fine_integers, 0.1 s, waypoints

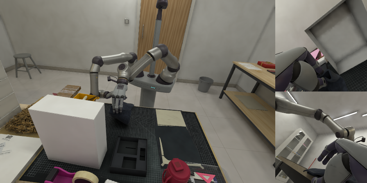R 443 -71 13, 12 92 -36, 10 35 93, 45, tips 17 21 137, 25 82 138, 6 82 138, -15 83 134. L 755 44 167, 33 11 -94, -88 -33 -35, 0, tips 15 -39 137, 23 -54 138, 5 -55 138, -12 -52 134. Camera 1281 368 654, -81 -31 -50, -40 91 7
44322,-7063,1288,2275,25488,17482,4507,1665,2065,13707,2527,8200,13781,550,8243,13790,-1463,8284,13404,75467,4395,16664,-23356,16238,-3068,0,1539,-3882,13725,2263,-5415,13781,550,-5484,13847,-1187,-5219,13354

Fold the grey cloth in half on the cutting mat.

44142,-6306,1310,2315,25551,17465,4576,1673,2030,13631,2575,8179,13781,550,8249,13787,-1474,8314,13396,75444,4388,16742,-23353,16237,-3070,0,2136,-7752,11880,2082,-3137,12651,550,-4263,13157,-1231,-5209,13355
